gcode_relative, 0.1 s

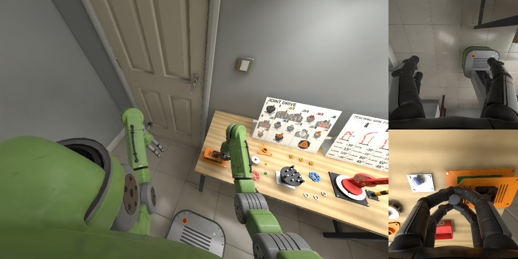R 520 -27 56, 0 0 -100, -1 100 0, 0, tips 19 -3 146, 18 6 146, -18 5 146, -18 -5 146. L 355 394 165, 0 0 -100, 0 -100 0, 126, tips 18 74 147, 18 -74 147, -18 -74 147, -18 74 147. Base. Camera 104 28 801, 58 22 -79, 35 -94 0

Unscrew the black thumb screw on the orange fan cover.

T1 G91 G1 X0.0 Y0.0 Z0.0 A-0.1 B0.2 C4.2 S0.6
T1 M100 (thumb) 0.1 2.9 -2.0
T1 M100 (index) 0.0 -4.0 -3.0
T1 M100 (middle) 0.0 -3.0 -4.0
T1 M100 (ring) 0.0 3.0 -4.0
